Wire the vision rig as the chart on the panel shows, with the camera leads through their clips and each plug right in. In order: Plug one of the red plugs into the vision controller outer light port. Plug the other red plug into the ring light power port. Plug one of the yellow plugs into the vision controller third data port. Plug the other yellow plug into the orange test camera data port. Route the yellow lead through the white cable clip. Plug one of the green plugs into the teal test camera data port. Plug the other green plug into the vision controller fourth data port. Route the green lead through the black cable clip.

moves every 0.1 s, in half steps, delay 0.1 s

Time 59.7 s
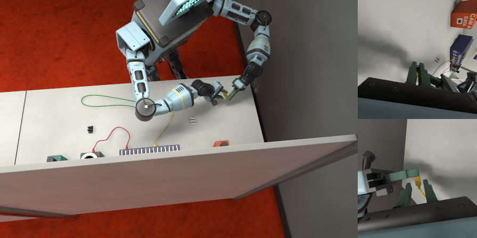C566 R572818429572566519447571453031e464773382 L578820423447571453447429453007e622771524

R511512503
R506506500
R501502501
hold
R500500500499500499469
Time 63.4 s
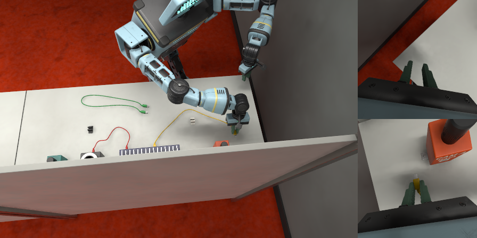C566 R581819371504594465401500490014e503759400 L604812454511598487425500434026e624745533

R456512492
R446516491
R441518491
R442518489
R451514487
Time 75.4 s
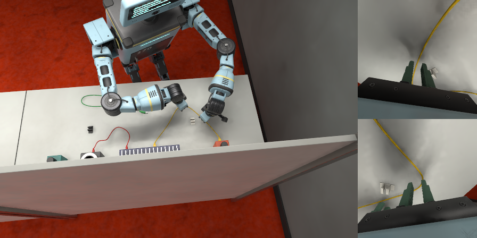C566 R508827413515598511442500582022e425769387 L543828396487598514430500429020e565760463

R497528514500514500500 L500520500
R498528507500508500500 L500520500
R500522503 L500516500
R500516500 L500510500
L500506500
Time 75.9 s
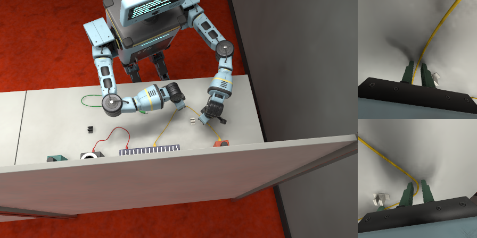C566 R507833416517598509453500588022e425773387 L543833396487598514429500430020e564763463

hold
hold
R500504500501500501478 L500504500500500500480
hold
hold
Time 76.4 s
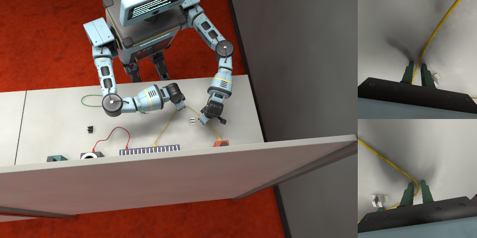C566 R507834416516598509453500588012e425773387 L542833396487598513429500430013e564763463

hold
hold
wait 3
R499498499500502500509 L500498500500498500509
R497490497500508500500 L500490500500496500500
R497476494500516500500 L501476499500490500500
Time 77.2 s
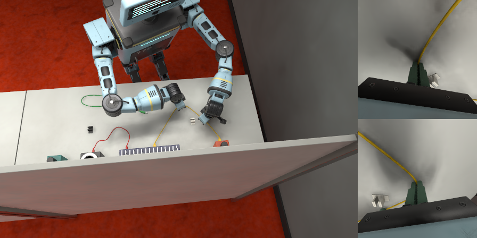C566 R507834416516598509453500588004e425773387 L542833396487598513429500429004e564763463

R496468493500524500500 L501468499500484500500e506476503
R494468489500536500500 L503468500500478500500
R492474483500548500500 L504476501500470500500
R490480481500556500500 L506482500501464501500
R490484479500560500500 L504484499501462501500
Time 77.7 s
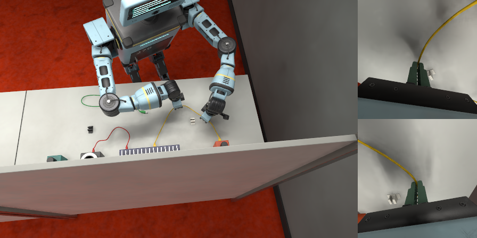C566 R505827413518598504481500598004e422770386 L543826396485598510443500418004e566758465

R489488474500552500500 L504488499500462500500
R490492470500538500500 L506492500500464500500
R493498465500514500500e484492496 L507498499500466500500
R496504459500492500500e484492496 L509504497500466500500
R498508455500478500500 L509508497500468500500
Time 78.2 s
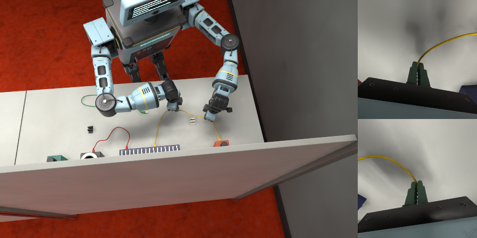C566 R503824406519598496520500598004e419768385 L545823396481598505475500403004e570757468

R499510453500472500500 L507510499500470500500
R499510453500472500500 L508510500500472500500
R499508459499474499500 L508510500500474500500
R500506469499480499500 L504506499500480500500
R497506480500488500500 L506504500500486500500
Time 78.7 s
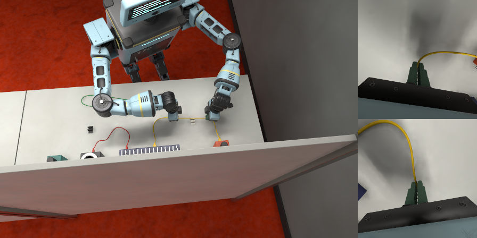C566 R502826393519598501496500600004e415769385 L547825395480598499504500400004e573757470

R497504491500494500500
R497502497 L506500500500498497500
R496500499500500503500
hold
L506500500
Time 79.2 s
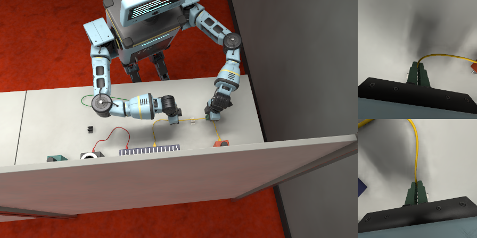C566 R502827391520598502490500599004e415769385 L547826395480598498510500401004e573758470

hold
R496502501 L506502500
R497504503
R497508503 L504504501
R496510501 L506508503
R497512500 L504512501
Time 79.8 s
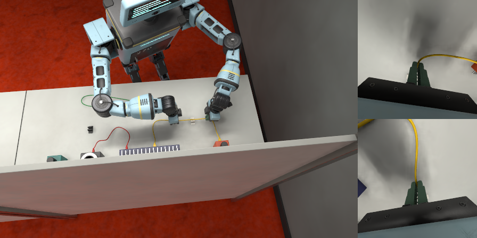C566 R502827391520598502490500599004e415769385 L547827395481598498510500401004e573758470

R497516500 L506514500e497500497
R497518503 L506516500
R497520503 L506518500
R497518503 L504518501
R499514504 L504514504
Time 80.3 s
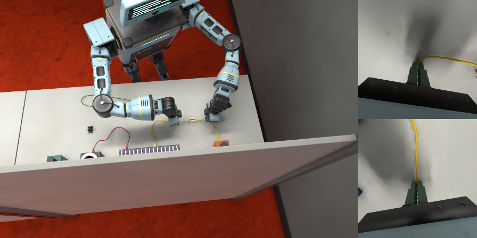C566 R502832391520598502490500599004e415771385 L547831395481598498510500401004e573759470

R499510504 L503508506
R497504506 L501502504
L501500504
L501500501
hold
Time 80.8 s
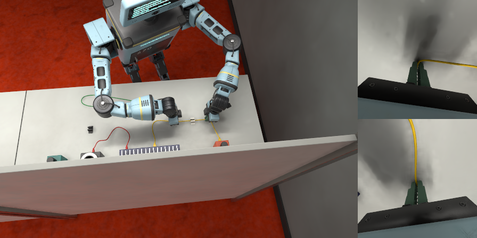C566 R502833392519598502490500599004e415772386 L547832396481598498510500401004e573760470

hold
R499500501500500500540 L501500501500500500540
R499500501500500500540 L501500501500500500540
R499502501500500503540 L501500501500500500540
R501500501500500500536 L500500500500500500534
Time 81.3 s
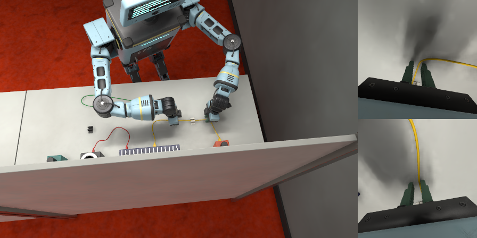C566 R502833392519598502490500599025e415772385 L547832396481598498511500401027e573760471

R501500501500500500500
R500500500
R500498500
R497490500 L503490500
R494478500 L506478500
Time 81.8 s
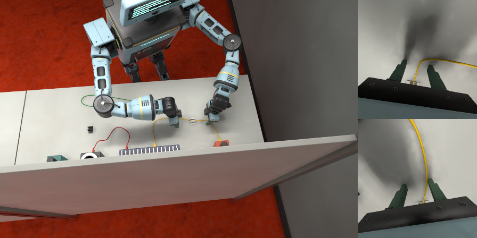C566 R502833392519598502490500599054e416772386 L547832396481598498511500401054e573760471

R490464498 L508462500
R490452498 L510452502
R490442498 L510456502
R492438500 L508470503
R494446500 L506484500
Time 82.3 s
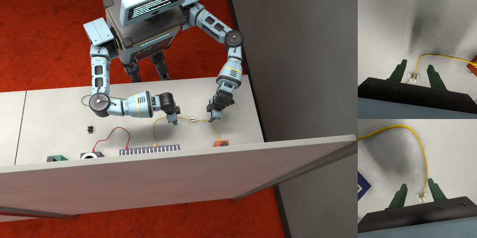C566 R500820392519598502490500599054e413767385 L549822397481598498511500401054e575755472

R497460500
R500478500 L500500500
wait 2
R500500500
hold
B499497496
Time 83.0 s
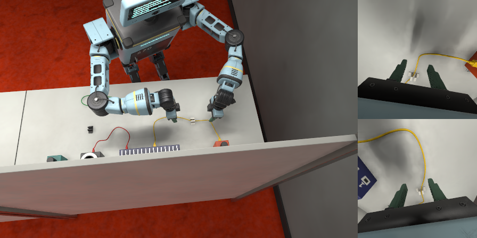C566 R499813392519598502490500599054e412763384 L550820397481598498511500401054e575754472

B496490489
B494482481
B491476475
B489472470
B488469467
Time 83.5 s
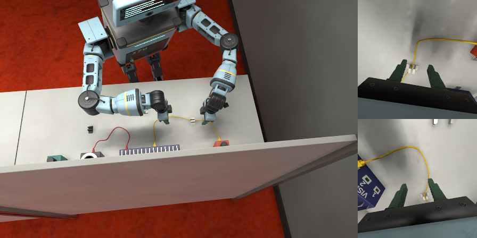C566 R486813388519598501495500600054e399763385 L537820391481598499505500400054e566754465

B488468466
B488470467
B490474471
B492478476
B494484483
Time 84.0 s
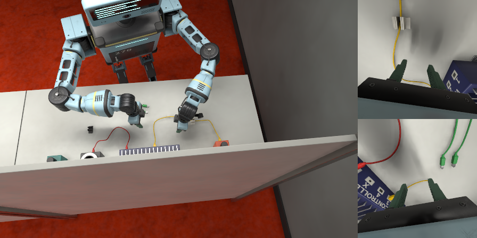C566 R452813383519598499508500600054e366763391 L503820379481598501493500400054e541754449

B497492491
hold
hold
R492500497500486503500 L491500511500500497497 B500500500
R473500495500470506500 L470496524500502494500
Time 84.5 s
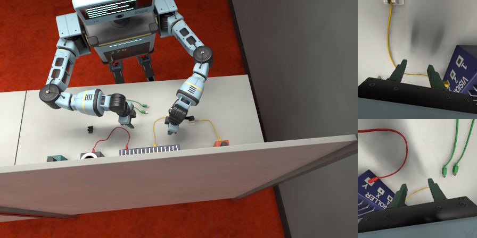C566 R444813382519598498511500599054e357763393 L495820377481598502490500401054e535754446

R456498492500454508500 L454494536499502493495
R449500488498442510500 L449494545500502492489
R448500487497436511500 L446494550500504492500
R445500487494436511500 L443494550499504490495
R445498487494436511500 L440494550499502490500
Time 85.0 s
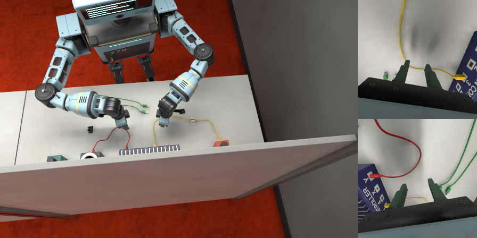C566 R433813380510599504466500594054e352762394 L483819387488599502487500401040e535750446

R445500487491436511500 L441494549499502490494
R446500485490434510500 L444496549499504490500e475474488
R448498484491434508500 L446500547500504492500
R446498482490436507500 L454512539502502493500
R448498484489436506500e456488515 L467526529500502494500
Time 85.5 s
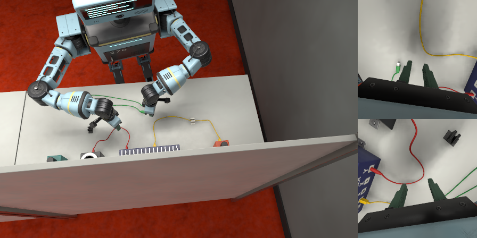C566 R418813376500600500417500556054e343760396 L467818400497600500485500401029e529744443

R449498482489434506500e455488516 L481530515
R451498484487434504500e450494521 L494526506500500500497
R451500484487436501500e446498525 L499516501
R454498484489438500500
R461500488492450500500
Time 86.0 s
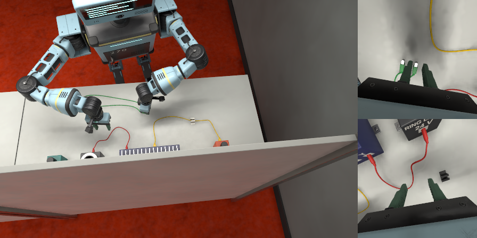C566 R404812371500599488400500498054e330758401 L462824404500600500484500401026e526746441

R473498493493464498500
R487500496496480499500
hold
hold
L499514501
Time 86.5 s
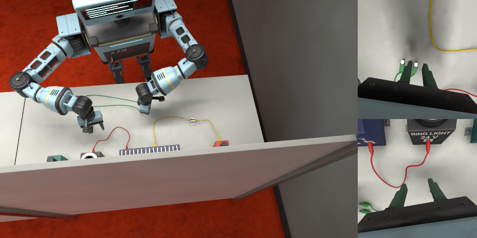C566 R397812370506598483405500469054e322759406 L462824404500600500484500401026e526746441

L497526503500498500500
L497534503
L497536503
L499530501
L500520500
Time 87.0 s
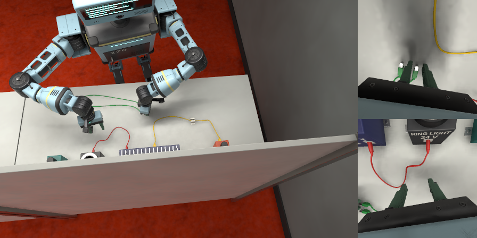C566 R397812370505598483405500469054e322759406 L461831405500600500485500401026e525750440

L500510500
L500506500500500500474
hold
hold
hold
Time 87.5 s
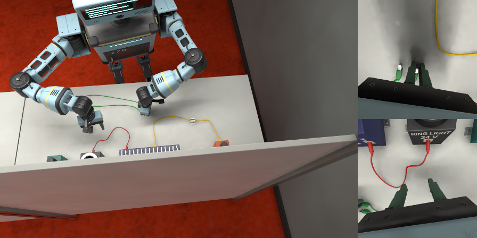C566 R397812370505598483405500469054e322759406 L461833405500600500485500401008e525751440

hold
hold
R523498509502500493497 L500490503
R548496520503500483500 L501474501500502500500
R572496533502500473500 L506452494493508501500e510464510
R590494541503500466493 L510442487489518503500
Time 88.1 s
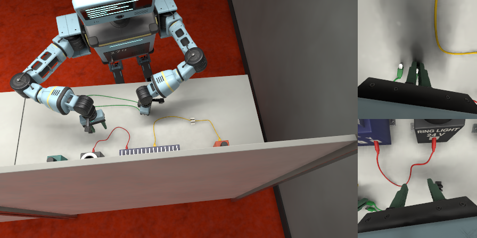C566 R402812372511598484405506469051e323759405 L461831405500600500484500401007e525750440

R600494545505502462500 L519448476479532507500
R601494547505502462496 L527468471469544511500
R601492547503502460500e523520489 L530482468466552517500
R600492545503502460496e526522489 L527488468467554518500
R598492544505504462500e533530488 L524492471469552522500
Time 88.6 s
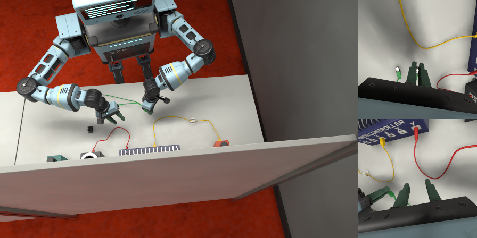C566 R429810384544589487412539472040e329764402 L467820399488597479454476415007e537745448

R598492544506504463497e537534486 L522492471471552525500
R590496538505504468500 L520494475476550527500
R580500531505504470500 L519494476480548528500
R572508522503502477500 L516498476481546529500e529582536
R561522511502502487500 L509504477483546528500e512608524
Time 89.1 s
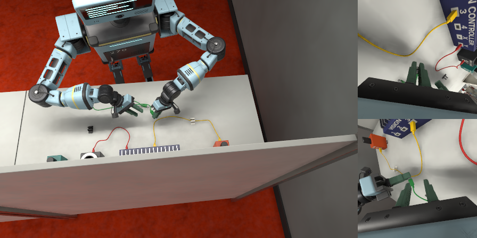C566 R454809394569571488428566477033e340774399 L473817391453583470431445453007e552756461

R548528503502502493500 L500512483487536524500e496592510
R533524499 L490518487494520514500
R518514496 L486512491497510506500
hold
L497502500
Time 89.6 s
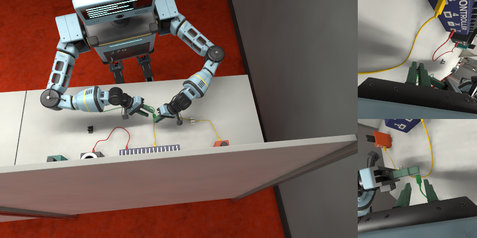C566 R466814395573567488432570479033e349780397 L473820387433571478433429478007e552774463

hold
hold
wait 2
R499500501
hold
hold
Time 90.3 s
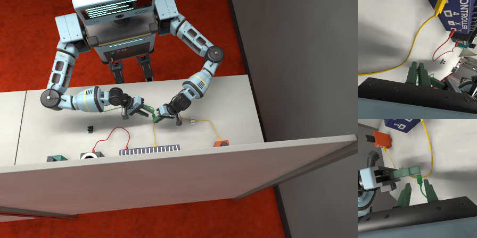C566 R466814395573567488432570478033e349781397 L472820387433571478433429478007e551775463

R500502500
R504510499499498499500
R511518497
R520524497
R523526497
R520522497499498499500
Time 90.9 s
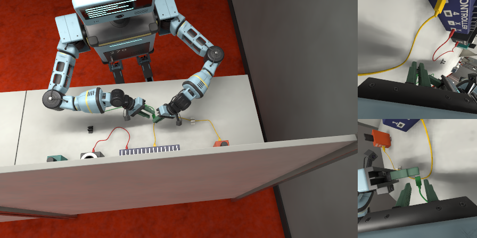C566 R468818395574566488433571477033e351783398 L472820387433571478433429478007e551774463

R514514497
R508508500500500500500
hold
hold
R499500499500500500467
